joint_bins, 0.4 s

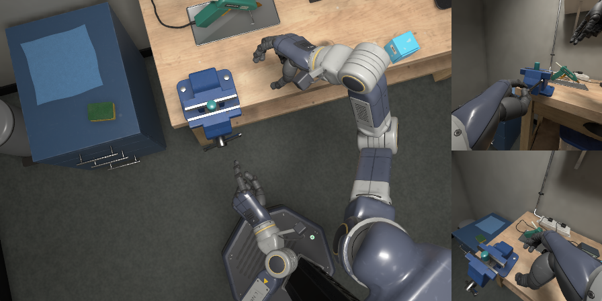R joints 80 65 -31 102 64 -102 36, 426 -455 1139, 26 34 -90, 84 -55 3, 55, tips 15 12 124, 24 82 125, 6 82 125, -10 40 66, -21 39 59. L joints -16 23 -73 99 -43 -65 110, 333 -244 945, 30 -73 -61, -92 -5 -40, 0, tips 33 -78 94, 28 -109 121, 5 -40 64, -10 -37 59, -22 -38 55. Torso joints 580. Camera 372 -177 1899, 6 -10 -99, -87 -49 -1

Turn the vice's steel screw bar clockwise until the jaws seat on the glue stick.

done
